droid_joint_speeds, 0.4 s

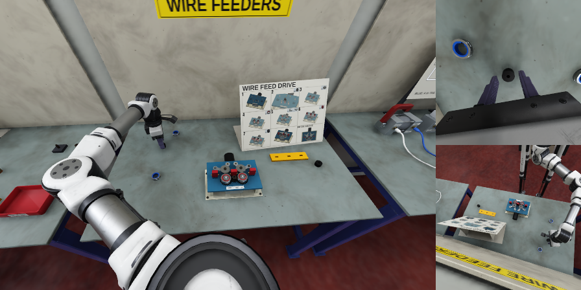R joints -58 90 94 73 89 86 60, 816 227 33, 0 0 -100, -97 -25 0, 44. Torso joints 606. Base. Head -4 47. Camera 250 -5 598, 68 -5 -73, -7 -100 0

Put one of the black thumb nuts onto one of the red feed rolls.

[0.00, -0.01, 0.02, 0.00, 0.03, -0.02, -0.01, 0.60, 0.000, 0.000, 0.000, 0.000, 0.00, 0.00]
